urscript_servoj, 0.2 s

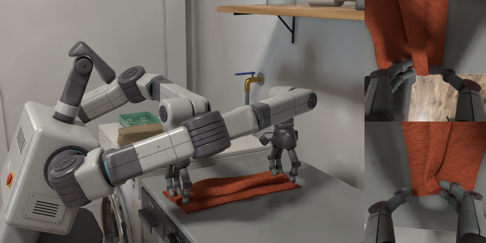R joints 137 26 -116 50 -70 94 110, 783 -244 35, 0 -11 -99, 0 99 -11, 56, tips 0 -37 145, 12 36 146, -12 36 147. L joints 141 -12 -96 76 -62 80 -4, 432 -246 37, 0 -11 -99, 1 -99 11, 50, tips 0 34 145, 12 -33 146, -12 -33 146. Torso joints 63. Camera -7 -1327 578, 37 89 -27, 92 -39 -2
servoj([2.3936, 0.4496, -2.0247, 0.8810, -1.2262, 1.6407, 1.9169]) # right
rq_move(141) # right
set_thumb([0.000, -0.037, 0.145]) # right
set_index([0.012, 0.036, 0.146]) # right
set_middle([-0.012, 0.036, 0.147]) # right
servoj([2.4535, -0.2137, -1.6693, 1.3202, -1.0737, 1.3920, -0.0704]) # left
rq_move(153) # left
set_thumb([0.000, 0.034, 0.145]) # left
set_index([0.012, -0.033, 0.146]) # left
set_middle([-0.012, -0.033, 0.146]) # left
set_torso([0.063])

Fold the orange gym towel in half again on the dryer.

servoj([2.4300, 0.4057, -2.0538, 0.8435, -1.2651, 1.6956, 1.8983]) # right
set_thumb([0.000, -0.038, 0.146]) # right
set_index([0.012, 0.037, 0.147]) # right
servoj([2.4550, -0.1725, -1.6266, 1.3481, -1.0793, 1.3443, -0.0636]) # left
set_thumb([0.000, 0.035, 0.145]) # left
set_index([0.012, -0.034, 0.146]) # left
